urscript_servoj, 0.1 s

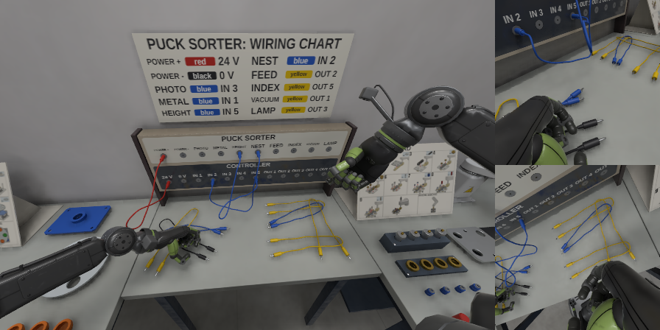R joints 121 90 -95 116 119 -90 106, 351 -298 329, -4 87 -49, 37 -44 -82, 14, tips 17 27 106, 17 67 108, 7 43 74, -10 40 66, -21 40 59. L joints 67 45 -93 96 102 -31 4, 440 56 34, -34 -41 -85, -76 65 -1, 14, tips 17 -27 106, 17 -68 108, 6 -43 74, -10 -40 66, -21 -39 60. Torso joints 470. Base. Head -17 36. Camera 106 -27 605, 77 -24 -59, -29 -96 0
servoj([2.1103, 1.5627, -1.6569, 2.0236, 2.0731, -1.5706, 1.8467]) # right
rq_move(219) # right
set_thumb([0.017, 0.027, 0.106]) # right
set_index([0.017, 0.067, 0.108]) # right
set_middle([0.007, 0.043, 0.074]) # right
set_ring([-0.010, 0.040, 0.066]) # right
set_little([-0.021, 0.040, 0.059]) # right
servoj([1.1690, 0.7867, -1.6266, 1.6840, 1.7836, -0.5363, 0.0645]) # left
rq_move(219) # left
set_thumb([0.017, -0.027, 0.106]) # left
set_index([0.017, -0.068, 0.108]) # left
set_middle([0.006, -0.043, 0.074]) # left
set_ring([-0.010, -0.040, 0.066]) # left
set_little([-0.021, -0.039, 0.060]) # left
set_torso([0.470])
set_base([0.000, 0.000, 0.0000])
set_head([-0.2973, 0.6266])

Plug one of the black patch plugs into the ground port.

servoj([2.1119, 1.5616, -1.6554, 2.0224, 2.0746, -1.5727, 1.8480]) # right
rq_move(218) # right
set_thumb([0.017, 0.026, 0.106]) # right
set_middle([0.007, 0.044, 0.073]) # right
set_ring([-0.010, 0.040, 0.065]) # right
servoj([1.1453, 0.7676, -1.6659, 1.6978, 1.7163, -0.4506, 0.1089]) # left
set_index([0.017, -0.067, 0.108]) # left
set_little([-0.021, -0.039, 0.059]) # left
